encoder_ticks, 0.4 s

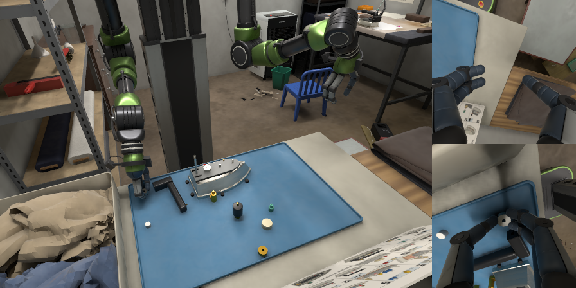R joints 4 -26 108 -10 -43 -164, 343 -250 823, -2 1 -100, -97 25 2, 13, tips 0 -18 145, 12 12 146, -12 13 146. L joints 23 -3 121 -41 -105 -116, 380 421 1018, 0 0 -100, -20 98 0, 60, tips 0 39 137, 12 -38 138, -12 -38 138. Torso joints 749. Base. Camera 975 -219 1419, -76 26 -59, 36 93 -4
2091,1747,3271,1937,1558,179,13,0,-18,145,12,12,146,-12,13,146,2307,2017,3422,1586,858,722,60,0,39,137,12,-38,138,-12,-38,138,749,0,0,2048

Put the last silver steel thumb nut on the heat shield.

2089,1725,3444,1955,1407,151,0,0,-9,142,12,6,144,-12,5,143,2307,2017,3422,1586,858,722,60,0,39,137,12,-37,138,-12,-37,138,749,0,0,2048
